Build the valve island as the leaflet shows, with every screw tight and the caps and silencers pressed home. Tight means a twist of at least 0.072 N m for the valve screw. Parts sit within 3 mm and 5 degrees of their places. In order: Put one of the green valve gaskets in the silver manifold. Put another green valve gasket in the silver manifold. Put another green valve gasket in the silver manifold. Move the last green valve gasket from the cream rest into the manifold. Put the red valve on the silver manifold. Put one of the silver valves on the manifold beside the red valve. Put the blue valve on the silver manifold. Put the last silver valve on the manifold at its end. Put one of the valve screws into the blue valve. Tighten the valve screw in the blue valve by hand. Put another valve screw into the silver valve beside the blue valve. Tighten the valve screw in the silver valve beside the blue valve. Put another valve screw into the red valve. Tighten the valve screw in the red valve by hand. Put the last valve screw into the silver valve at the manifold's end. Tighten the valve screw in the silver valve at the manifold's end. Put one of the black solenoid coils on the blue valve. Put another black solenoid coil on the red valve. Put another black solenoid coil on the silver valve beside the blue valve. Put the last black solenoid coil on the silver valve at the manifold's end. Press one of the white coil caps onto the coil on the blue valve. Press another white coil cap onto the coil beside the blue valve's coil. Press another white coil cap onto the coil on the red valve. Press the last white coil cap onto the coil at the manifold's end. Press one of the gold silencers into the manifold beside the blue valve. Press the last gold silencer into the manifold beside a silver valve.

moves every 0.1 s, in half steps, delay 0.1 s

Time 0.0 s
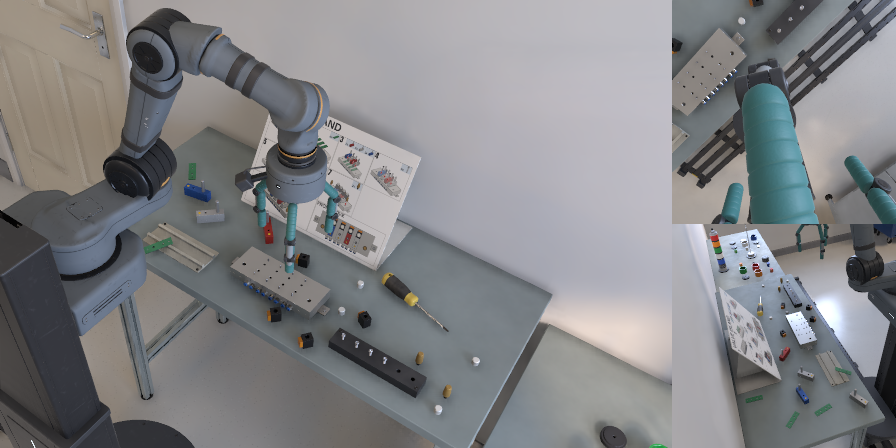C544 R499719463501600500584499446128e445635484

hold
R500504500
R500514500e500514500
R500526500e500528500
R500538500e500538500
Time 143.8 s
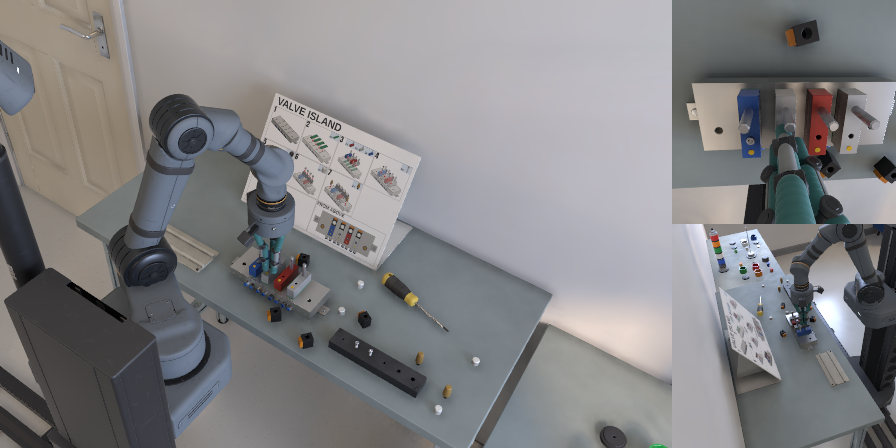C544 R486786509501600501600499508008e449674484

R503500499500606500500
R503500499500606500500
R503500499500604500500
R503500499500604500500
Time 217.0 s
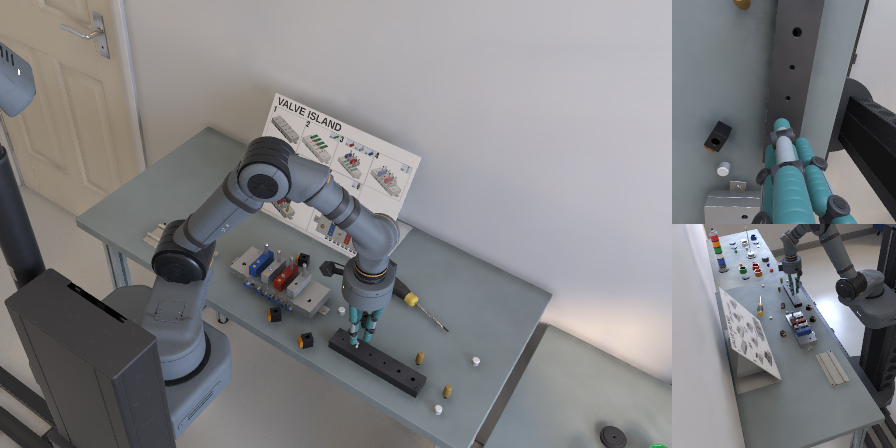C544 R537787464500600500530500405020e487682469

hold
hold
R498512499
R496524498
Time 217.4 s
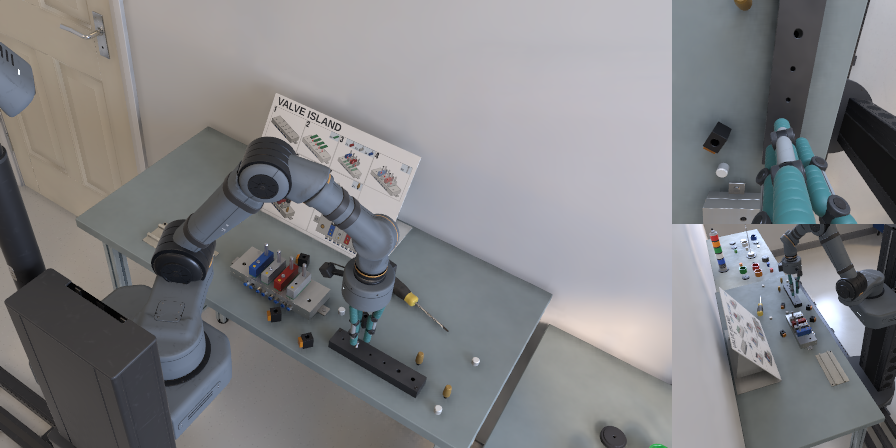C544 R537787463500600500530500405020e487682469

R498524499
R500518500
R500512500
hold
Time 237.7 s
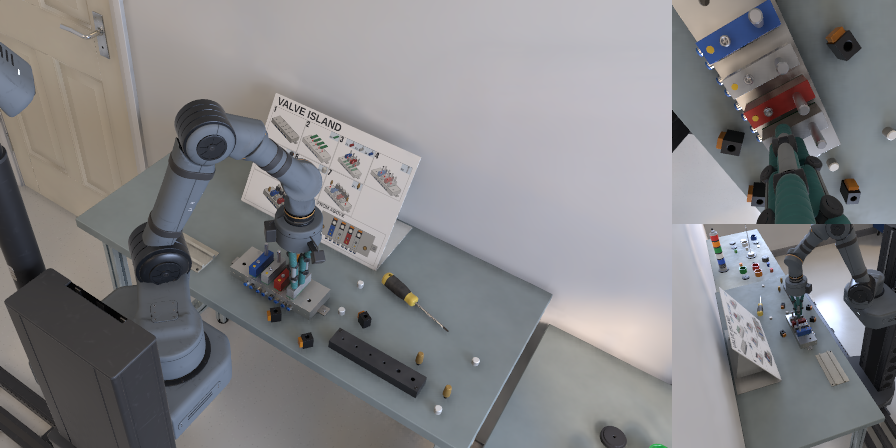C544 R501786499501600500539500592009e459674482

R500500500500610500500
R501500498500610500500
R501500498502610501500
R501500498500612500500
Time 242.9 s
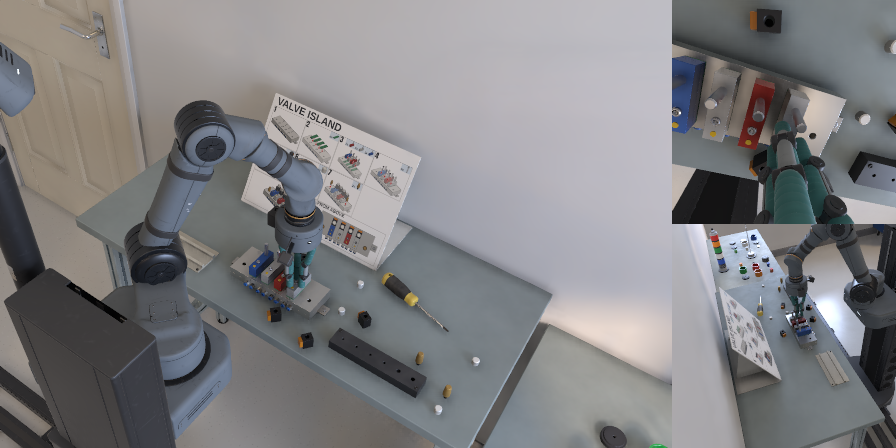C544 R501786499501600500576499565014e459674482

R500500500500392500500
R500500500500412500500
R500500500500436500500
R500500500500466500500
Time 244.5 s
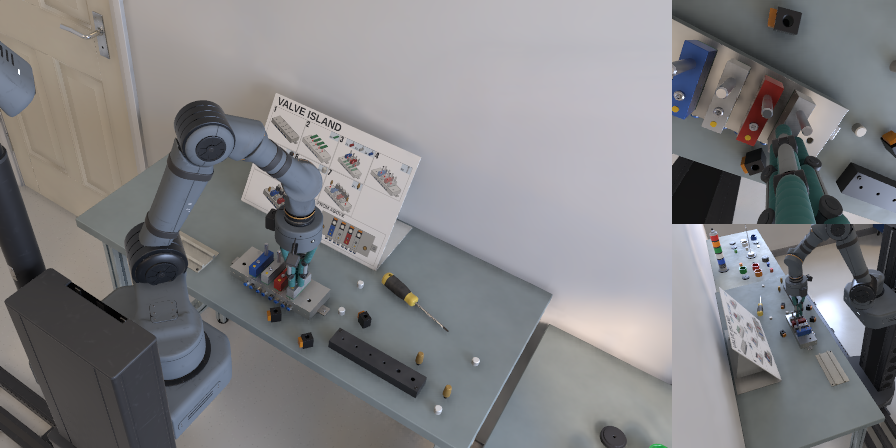C544 R501786499501600500585499552007e458675482

R500500500500610500500
R500500500500610500500
R501500498500610500500
R501500498500610500500
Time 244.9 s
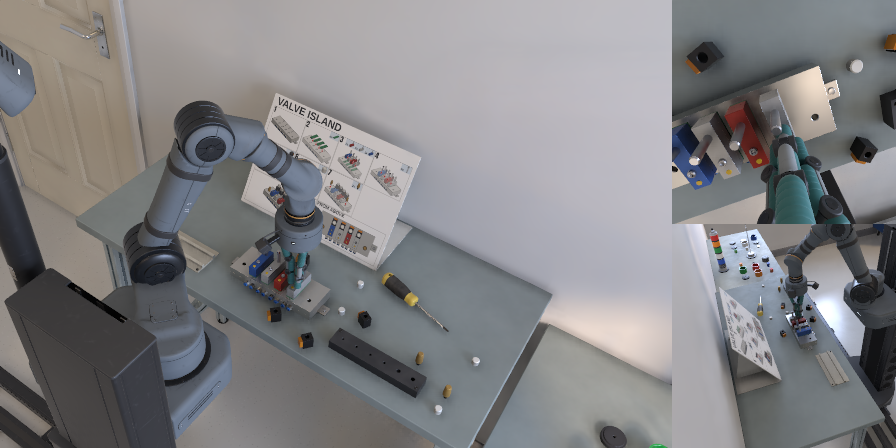C544 R501786499501600500596499472007e458675482

R501500498500612500500
R500500500500610500500
R500500500500610500500
R500500500501610498500e492506499
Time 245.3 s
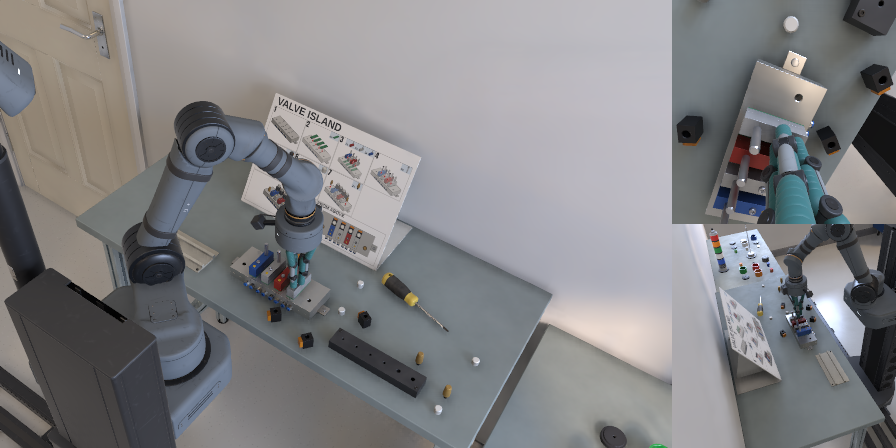C544 R501786499500600500544500410007e458675482

R501500498501612498500
R501498498500612500500
R500498500500610500500
R500498500500610500500
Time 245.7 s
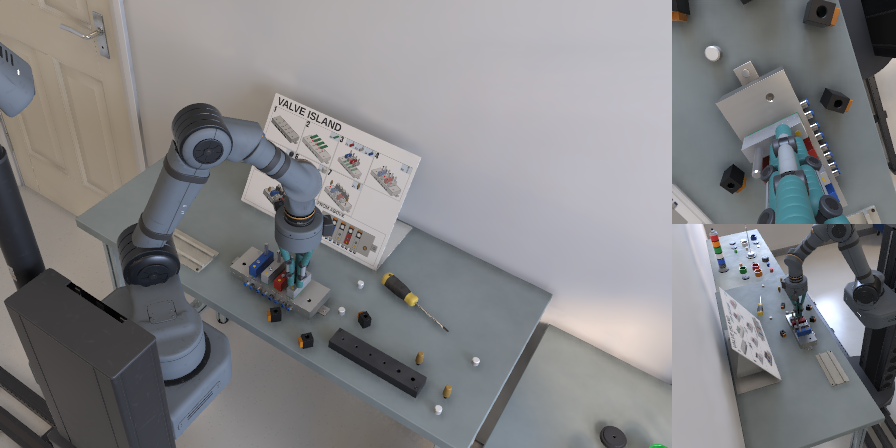C544 R501786499501600500462500407007e458676481

R500498500500610500500
R500498500500610500500
R500498500500610500500
R500498500500610500500
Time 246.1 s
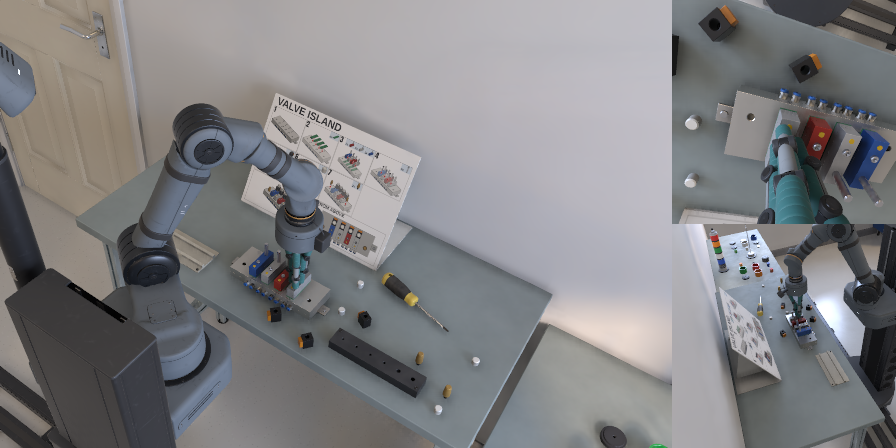C544 R501786499500600500403500475007e458676481

R500498500500612500500
R500498500500612500500
R500498500500610500500
R500498500500606500500
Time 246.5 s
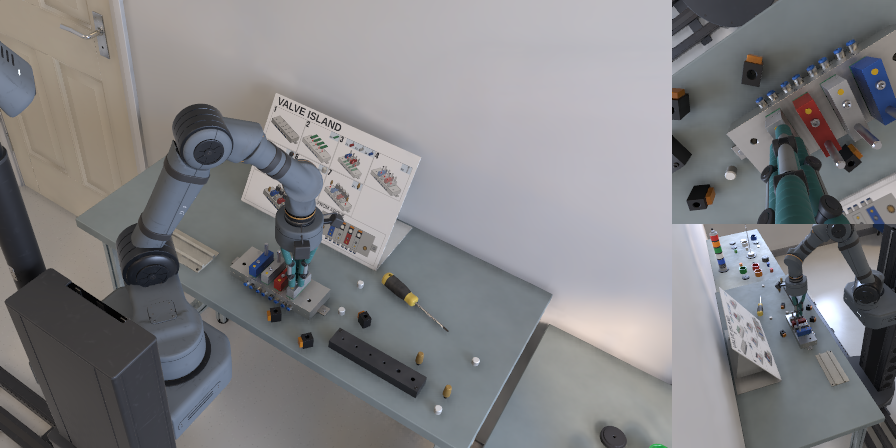C544 R501786499500600500412500547007e458676481

R500498500500588500500
R500498500500558500510
R500498500500510500507
R500498500500464500500
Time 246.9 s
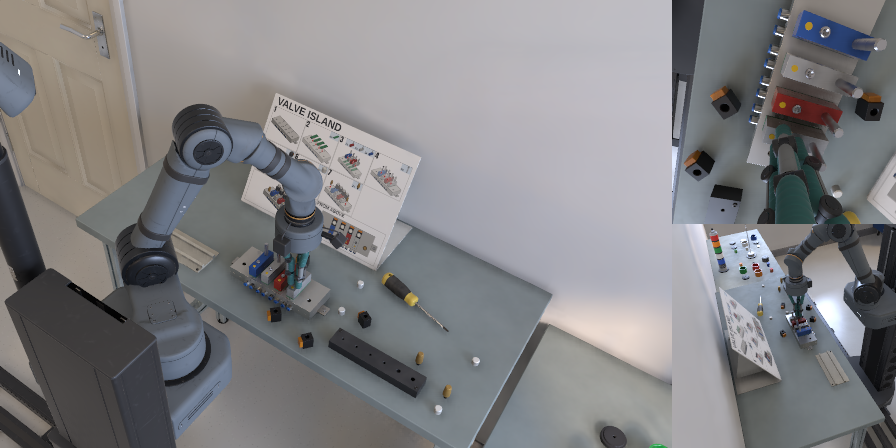C544 R501786499501600500457500590008e457676481

R500500500500424500500
R500502500500400500500
R500500500500390500500
R500500500500390500500
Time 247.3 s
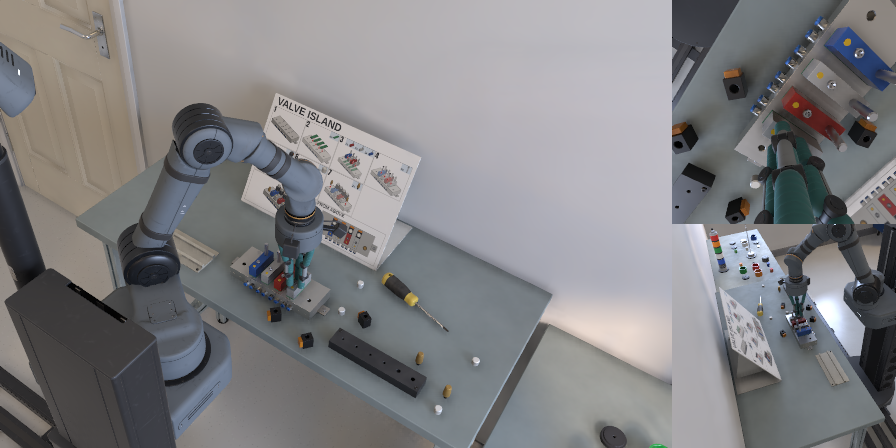C544 R501786499501600500420500560014e458676481

R500500500500390500500
R500500500500390500500
R500500500500390500500
R498500499500390500500e494508500
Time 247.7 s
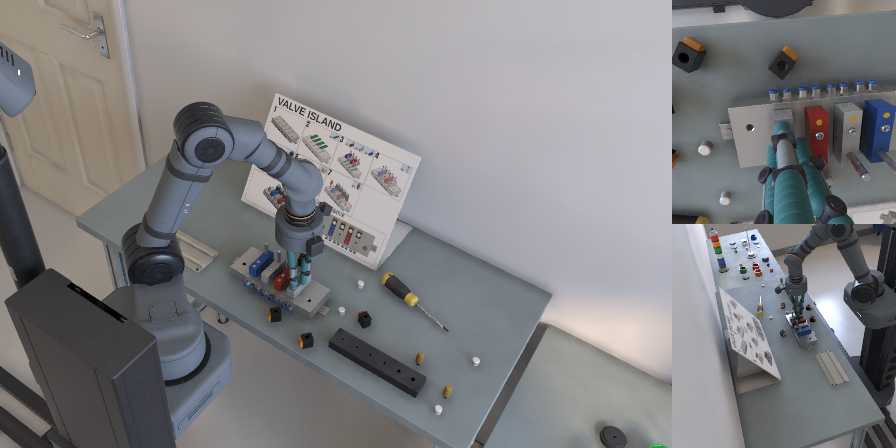C544 R501786499501600500402501481014e458675482

R500500500500388500500
R498500499500388500500
R503500499500390500500
R502500501500390500500
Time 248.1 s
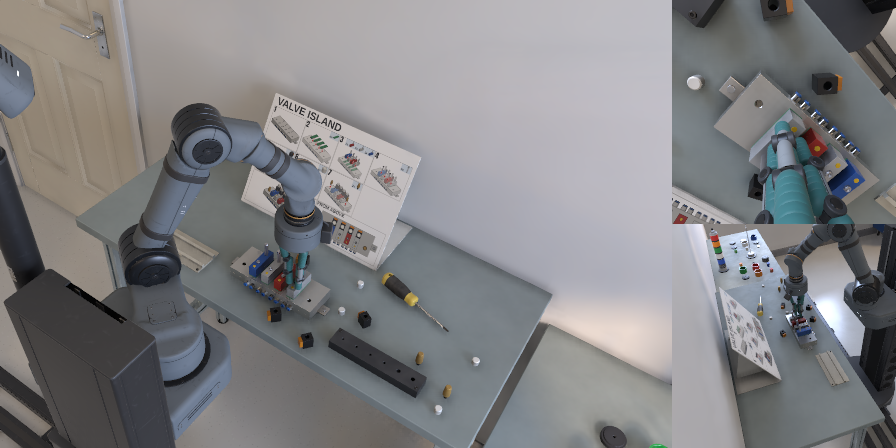C544 R501786499501600500449501414014e458676481

R500500500500390500500
R498500499500390500500
R500500500500390500500e499504502
R500500500500388500500
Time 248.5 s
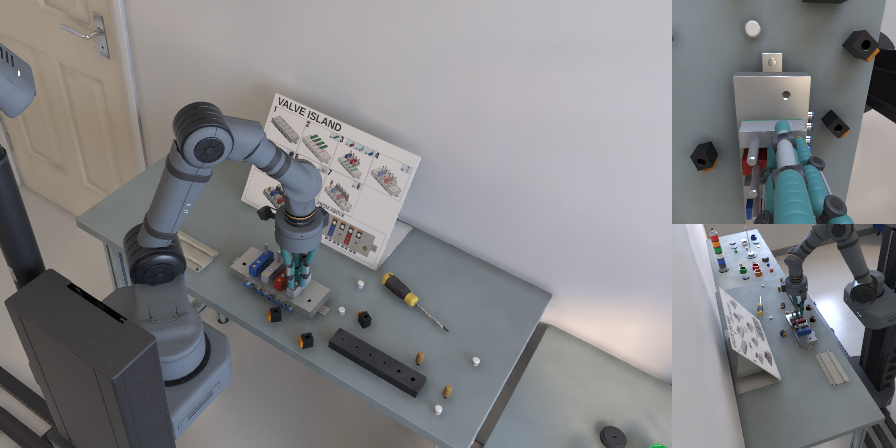C544 R501786499501600500529500404014e458675481

R498500499498388499500
R500500500498390499500
R502500501499390502500
R500500500499390502500
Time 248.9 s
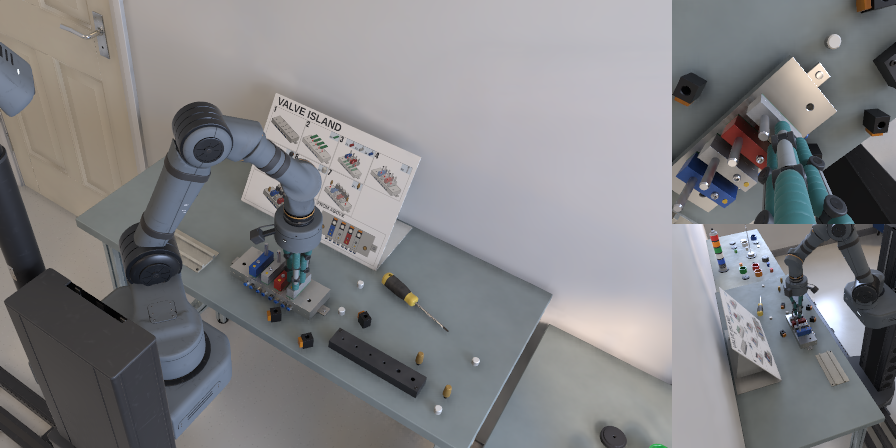C544 R501786499501600500590499457014e458675482

R500500500500390500500
R500500500500390500500
R500500500500390500500
R500500500500390500500
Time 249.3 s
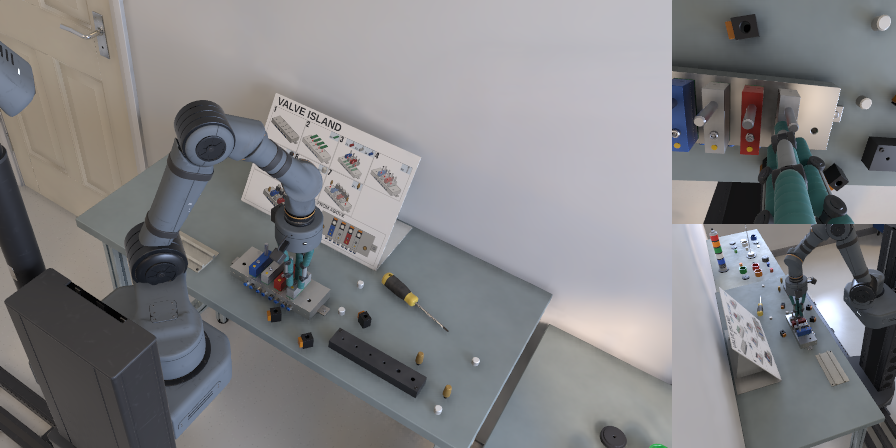C544 R501786499501600500593499538014e459675482

R500500500500388500500e500502500
R500500500500394500500
R498500499500412500500
R500500500500436500500
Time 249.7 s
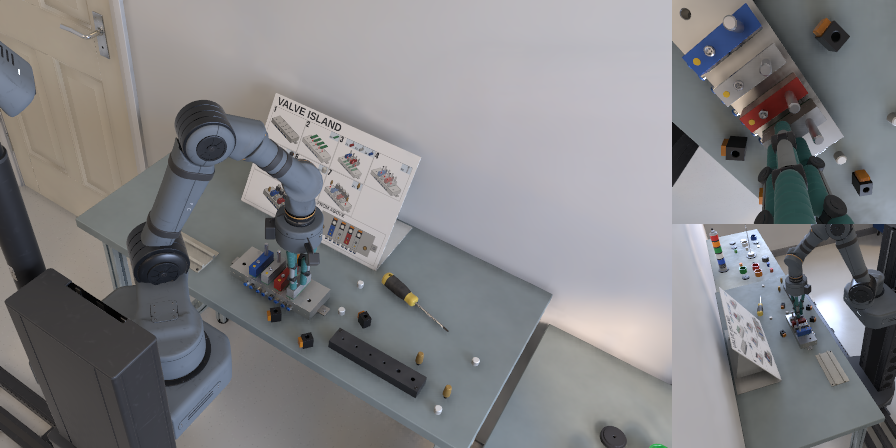C544 R501786499501600501527499596014e459674482

R502500501498466499500
R500500500
hold
hold
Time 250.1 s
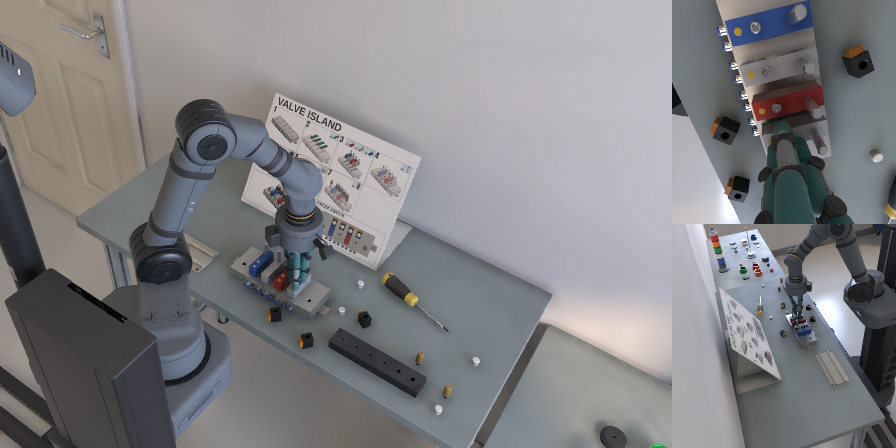C544 R501786499501600500506500600014e459674482

R500500500502522501486
R500500500502546501500
R500500500500572500500
R500500500500592500500
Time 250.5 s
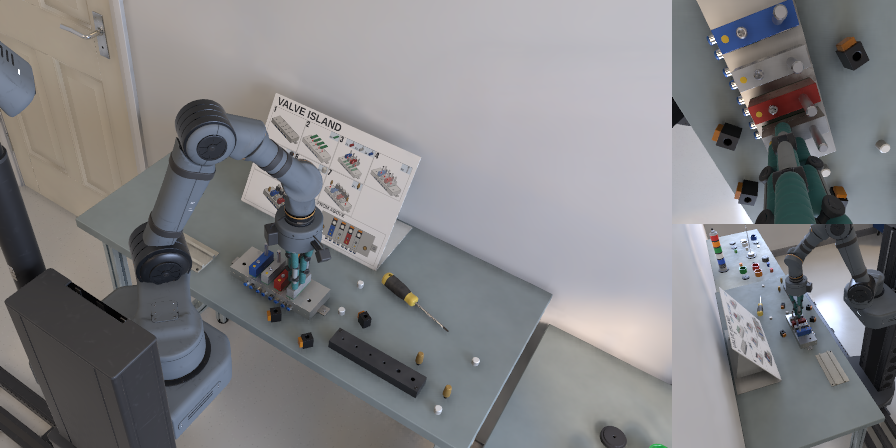C544 R501786499501600501522499597009e459674482

R500500500500602500500
R500500500500604500500
R500500500500604500500
R500500500500604500500
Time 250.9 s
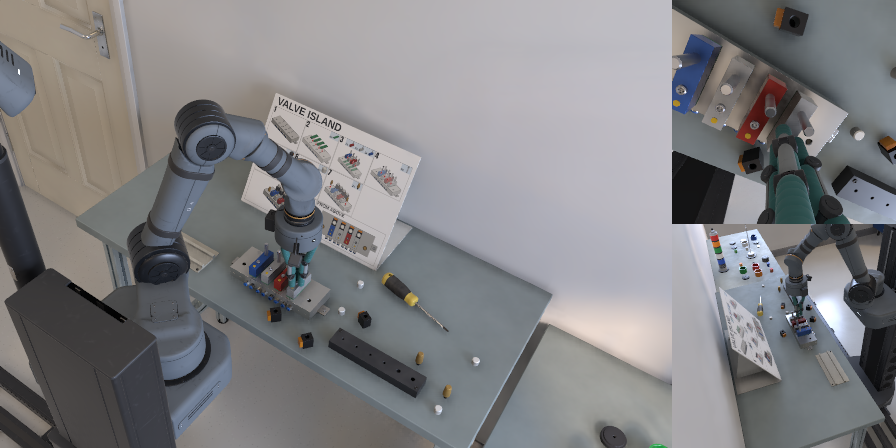C544 R501786499501600500582499558008e459674482

R500500500500602500500
R500500500500602500500e494508500
R500500500500602500500
R501500498501604498500
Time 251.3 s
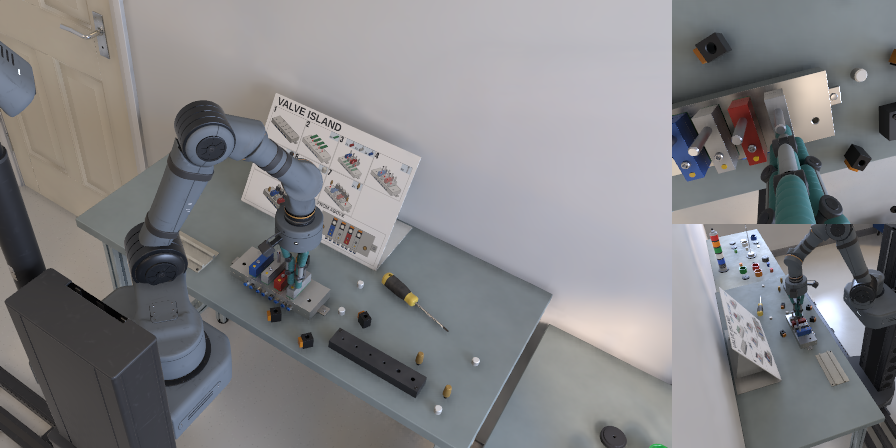C544 R501786499500600500599500484007e458675482

R500500500501604498500
R500500500500602500500
R500500500500602500500
R500500500500602500500
